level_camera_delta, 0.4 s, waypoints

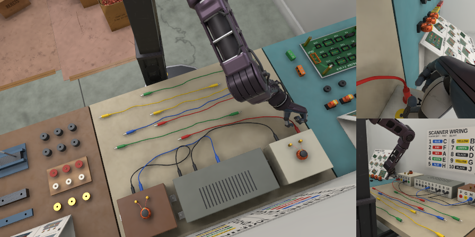R 405 916 310, 22 66 -72, 96 -1 28, 11, tips 14 23 90, 14 56 92, 5 37 62, -8 34 55, -17 33 50. Base. Camera 965, -5 93 36, 100 5 0

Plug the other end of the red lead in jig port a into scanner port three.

R443475527502522499501t500499500i500500500m500500499r500500500l500500500 B500500500
